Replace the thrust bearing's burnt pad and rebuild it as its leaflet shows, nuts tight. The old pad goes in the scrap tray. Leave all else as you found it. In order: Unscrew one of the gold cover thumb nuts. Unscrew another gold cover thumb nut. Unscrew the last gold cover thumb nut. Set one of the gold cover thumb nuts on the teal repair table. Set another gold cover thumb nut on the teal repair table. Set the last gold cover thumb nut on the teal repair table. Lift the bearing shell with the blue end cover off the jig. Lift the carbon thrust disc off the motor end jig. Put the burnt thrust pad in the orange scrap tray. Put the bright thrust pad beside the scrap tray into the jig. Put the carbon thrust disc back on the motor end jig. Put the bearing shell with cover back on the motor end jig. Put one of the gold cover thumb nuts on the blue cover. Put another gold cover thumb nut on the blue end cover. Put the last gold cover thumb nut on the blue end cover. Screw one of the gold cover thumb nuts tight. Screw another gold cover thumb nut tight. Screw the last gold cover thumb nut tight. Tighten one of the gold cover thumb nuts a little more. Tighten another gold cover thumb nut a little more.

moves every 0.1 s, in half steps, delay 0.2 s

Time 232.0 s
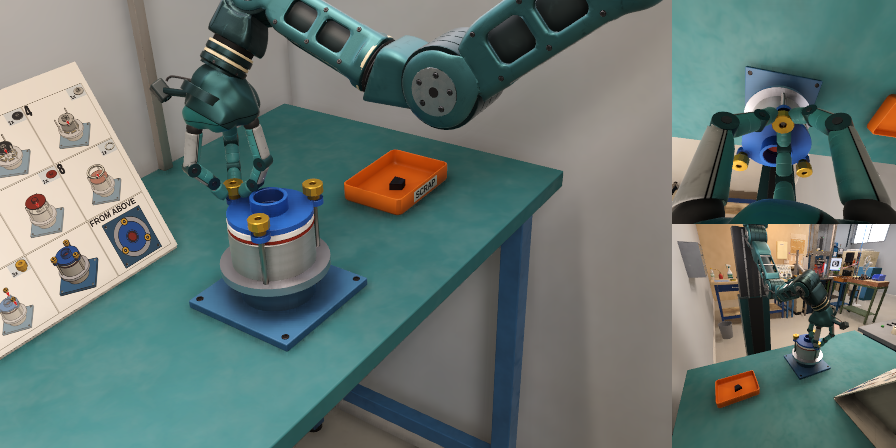C531 R464622486501600500592499540014t500484650i512507649m487508650e533582458

R498500500500584500500
R498500500500544502500t500517492i481489488m521488487
R498500500t500519489i477487484m524486483
Rt500522487i474485481m527484480
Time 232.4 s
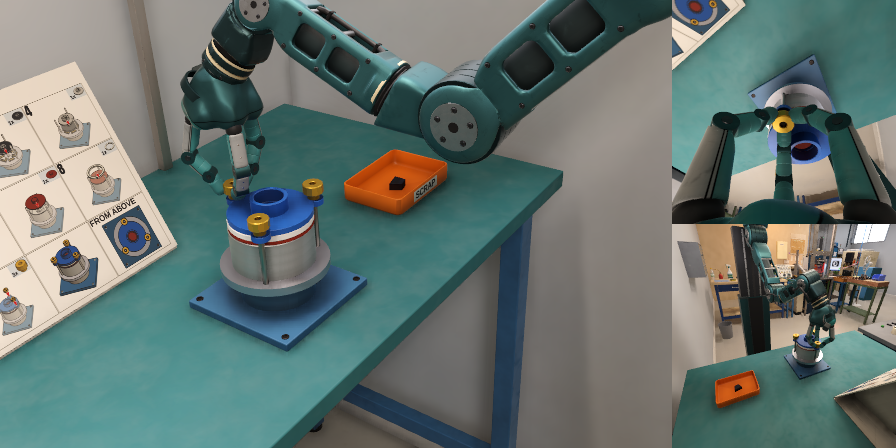C531 R464622486500600500599500484016t500483651i513508650m486508651e535587452

Rt500523486i473484480m528484479
Rt500512494i485491491m516491491
R498500498500498498500t500501500i499500500m501500500
R498500498500496498500t500499500i500500499m499500500
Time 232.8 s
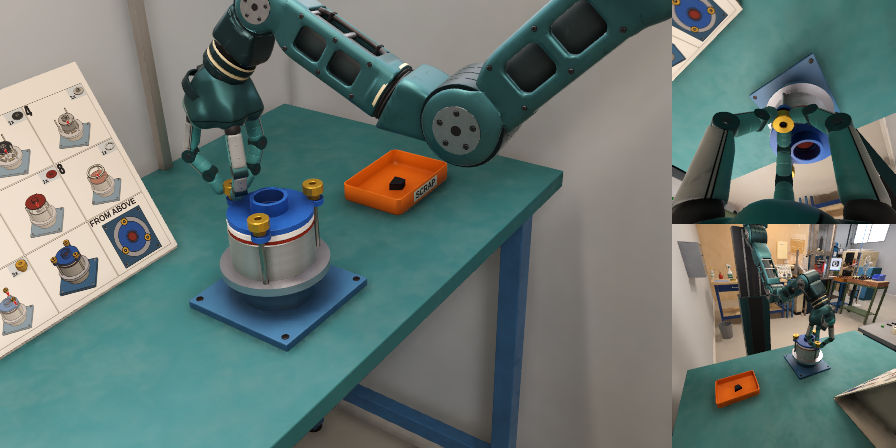C531 R464622486499600500599501483019t500482652i514508651m484509651e535587452

R498502498i500500499
R498490500500498500500t500499499i500500499m500500499
R498466500500498500500t500498499i500500499m500500499
R518450500500484500500t500495500i503502500m497502500
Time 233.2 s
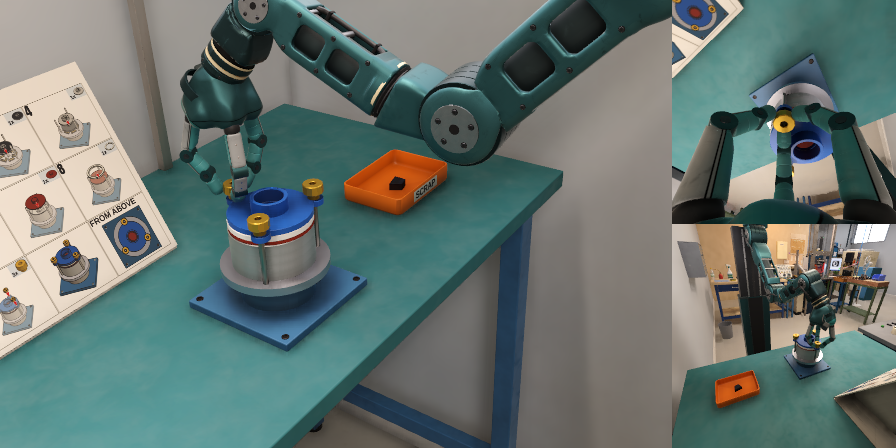C531 R464621485500600500599500485024t500480652i517510651m482511652e535587452

R554450497500458500500i505503501m496502500
R588468495500436498500m496502501
R602482493500424498500t500498501
R596504492498426498500
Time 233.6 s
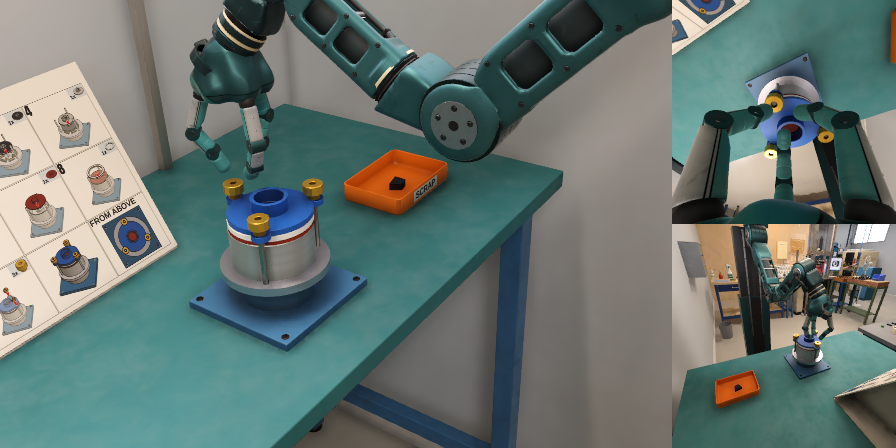C531 R476612485500600501598500517033t500475652i521512652m478513652e538588455

R575524491498438498500
R547542490498458498500
R521552491498480498500i501500501
R505546493
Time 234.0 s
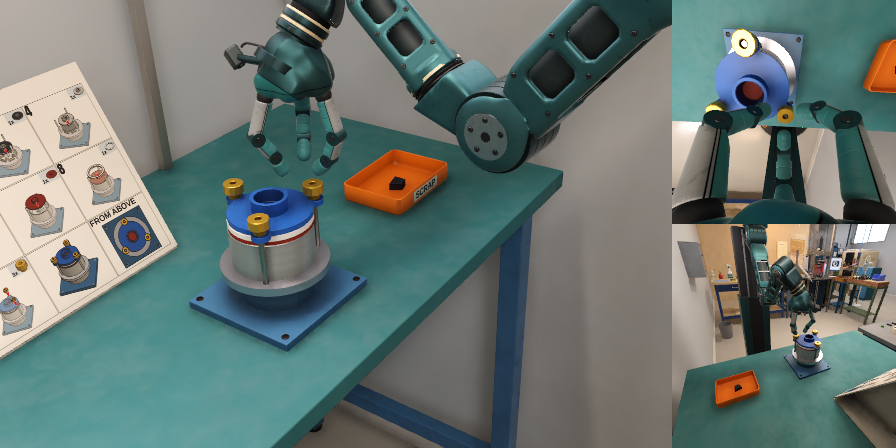C531 R489615483499600501586501551035t500474653i522513652m478513652e547593456

R502526498
hold
Rt500499500
hold
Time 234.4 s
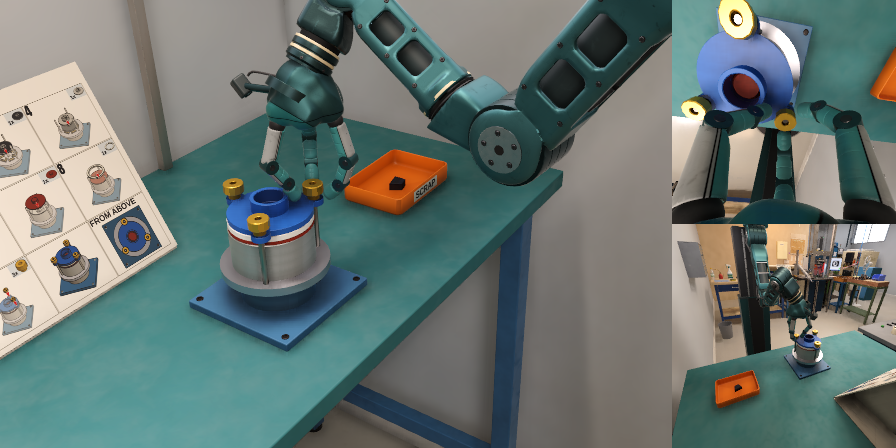C531 R490621482500600500585500553035t500475653i523513653m478513652e549595454

Rt500506500i495497500m504497500
Rt500511500i490494500m509495500
Rt500512500i489494500m510494500
Rt500502499i496498498m503498499
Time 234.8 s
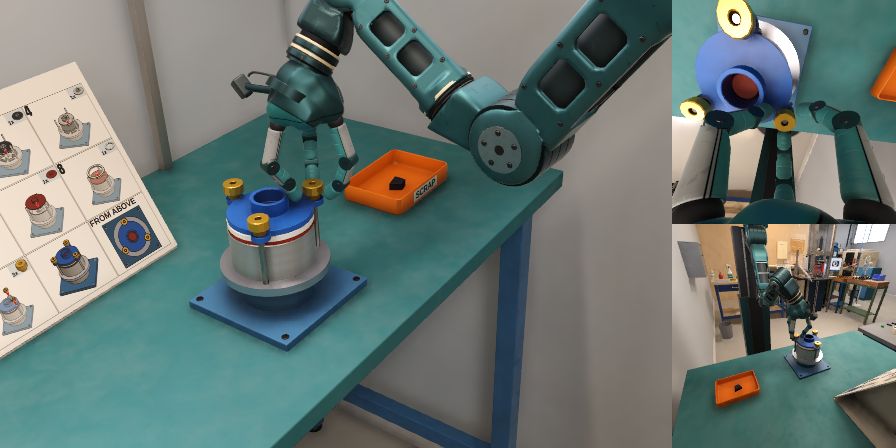C531 R490621482500600500585500553026t500480653i519511653m481511653e549595454

Rt500510494i485491490m515492491
Rt500520487i473484480m526485481
Rt500525485i468482476m530483477
hold
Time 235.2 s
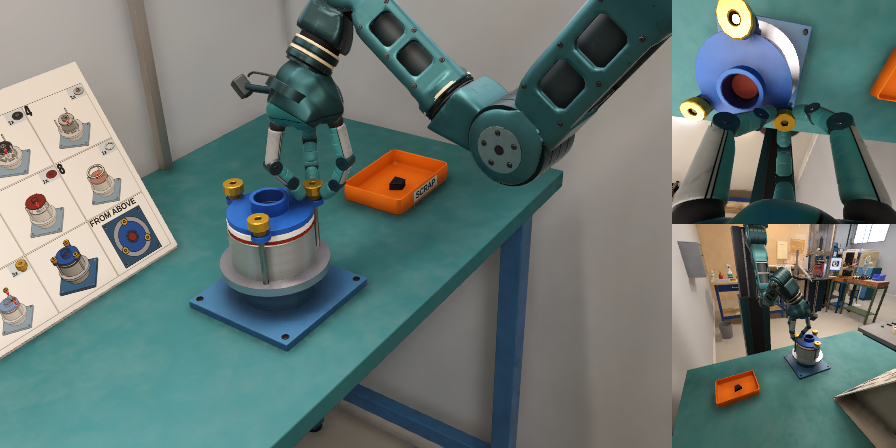C531 R490622482500600500585500553021t500482652i517510652m484509652e549595454

R500498500502522500500t500523486
R500498502502560500500
R500498502500590500500
R502498502500602500500
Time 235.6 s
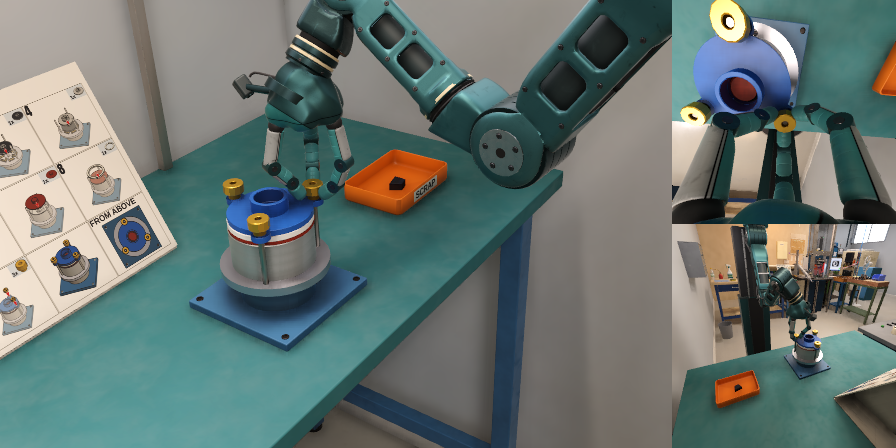C531 R490622482500600500593499537020t500483651i517510652m484509652e550596452

R502498502500582502500
R502498502502542502500
hold
R504498500500502500500
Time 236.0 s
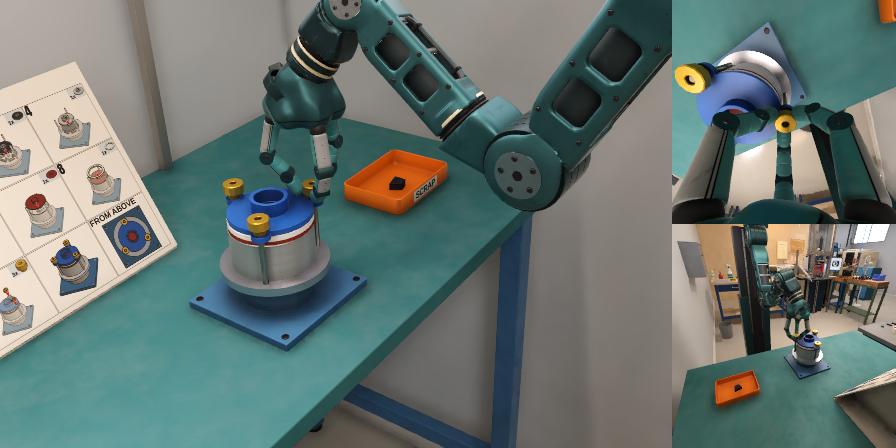C531 R489622482500600500599500484020t500483651i517510652m484509652e552599447

hold
hold
R504496500500498500500t500511495i483490491m516491491
R504494500t500499500i499500500m501500500
R504474501i501500500m499500500
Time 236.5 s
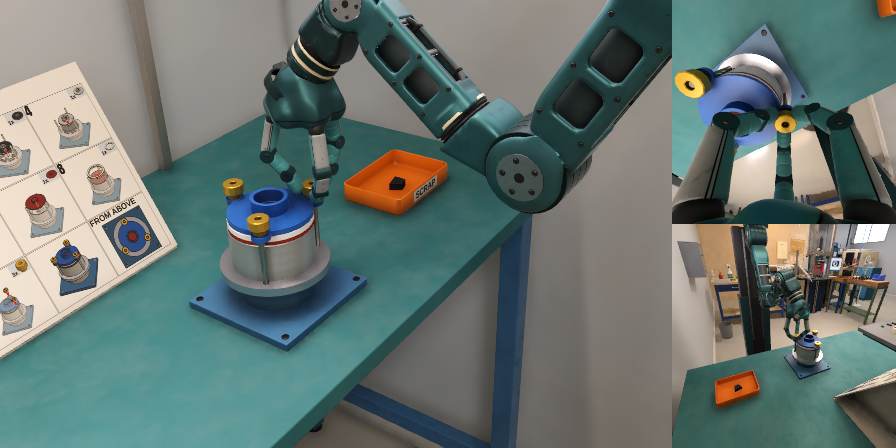C531 R489622482500600500599500484020t500483651i517510652m484510652e552599447

R506454501500498500500t500499500i501501500m499501500
R512444497500496504500t500500499i502501499m499501499
R521448489499494508500t500494500i505503500m495503500
R528450484499492512500t500488500i510506500m490506500
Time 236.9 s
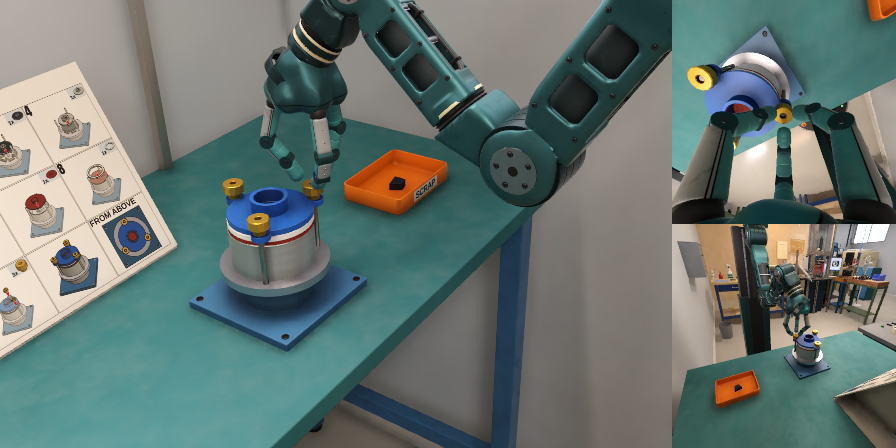C531 R491614482498600500599502485024t500481651i518511652m482510652e551598449

R532452484500490514500t500483501i513508500m486508500
R534454484500488516500t500481501i516509500m484509500
R534456484500488516500t500481500i516509500m484509500
R536456485500488516500t500482500i516509500m484509500
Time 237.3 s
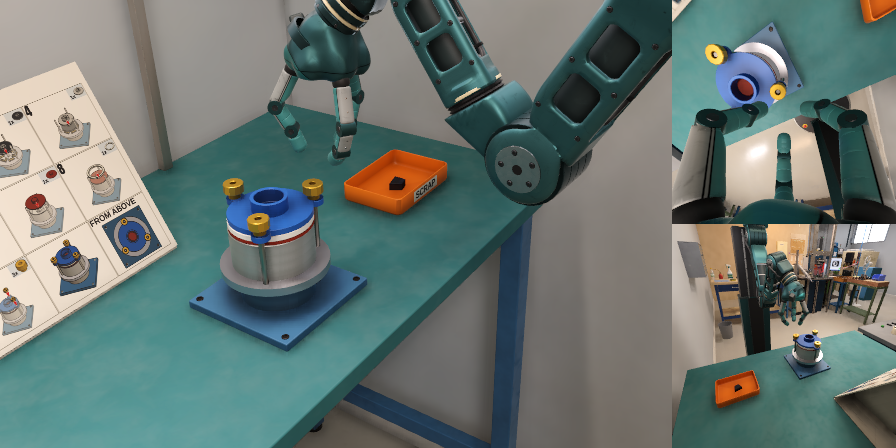C531 R497604479488599500599512492056t500464652i531518652m469518652e554599450

R536456485500490514500t500482500i516509500m484509500
R531460488499492510500t500482500i517510500m483510500
R523470491501494506500t500485500i515508500m485508500
R513482494500498504500
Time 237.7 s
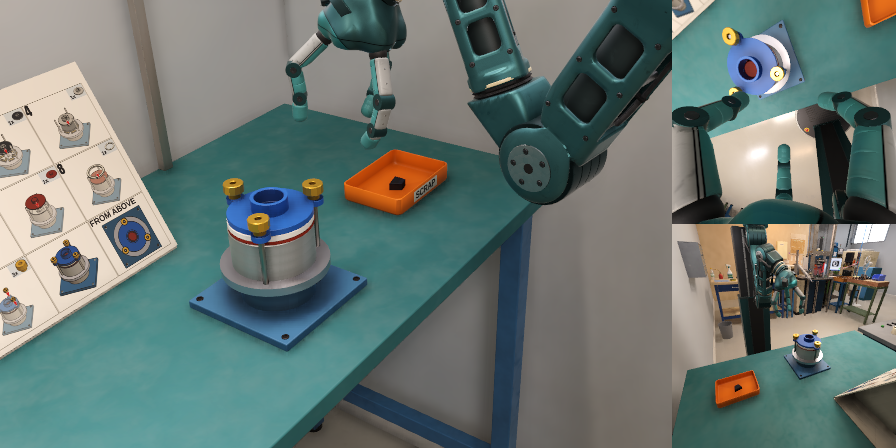C531 R504595476477597500597523499101t500440652i550529653m450529652e557599452

hold
R500500500
hold
hold
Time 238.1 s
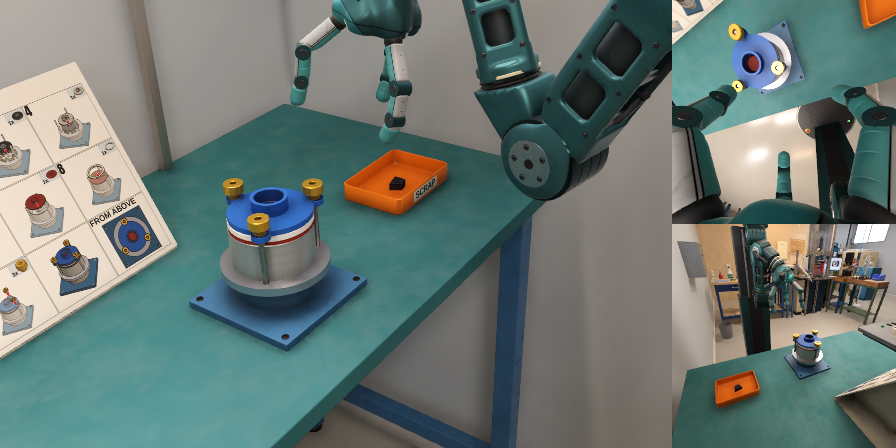C531 R505593475475597500597525500121t500431652i560534653m440534652e558599453

hold
hold
hold
hold
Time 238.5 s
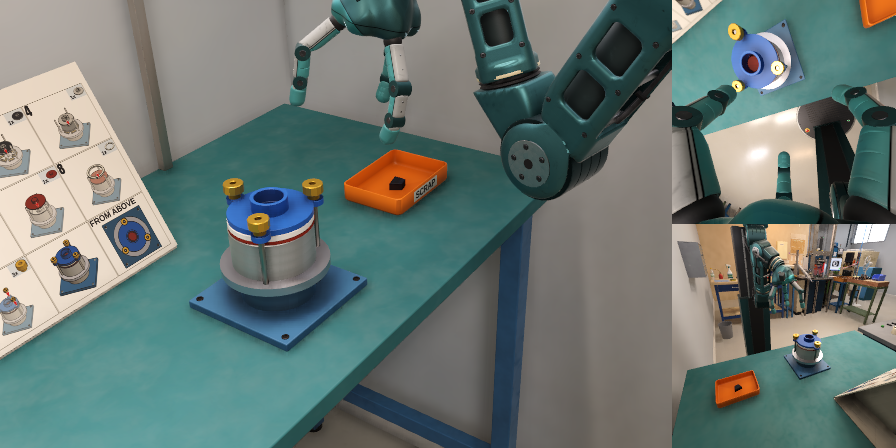C531 R505593475476597500597524500121t500431652i560534653m440534652e558599453

hold
hold
hold
hold
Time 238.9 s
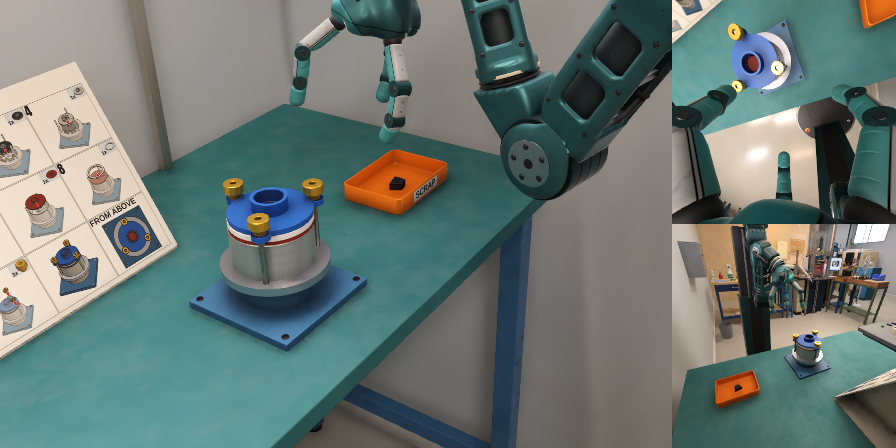C531 R505593475476597500597524500121t500431652i560534653m440534652e557599453

hold
hold
hold
hold
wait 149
done
